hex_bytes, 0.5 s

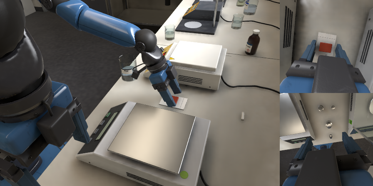R -143 274 174, 0 100 0, -39 0 -92, 94. L 82 491 551, 40 90 -17, -39 0 -92, 62. Camera 518, -5 64 76, 100 8 0

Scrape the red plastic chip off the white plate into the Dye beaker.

8008008008008008000007EC7FF832800800800572
